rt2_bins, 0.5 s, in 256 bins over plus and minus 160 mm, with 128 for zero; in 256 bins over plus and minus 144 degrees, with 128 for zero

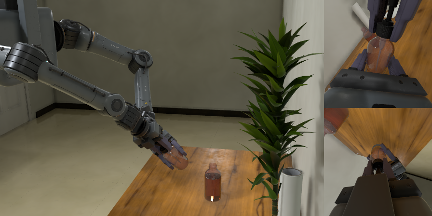R 585 138 148, 22 67 -70, -86 -21 -47, 30. L 610 185 92, 87 -37 -33, -49 -55 -68, 59. Base. Camera 1307 -965 676, -53 80 -28, 84 54 -3

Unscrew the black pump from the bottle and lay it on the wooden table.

0 128 128 128 113 107 156 135 128 128 128 128 128 128 122 128 128 128
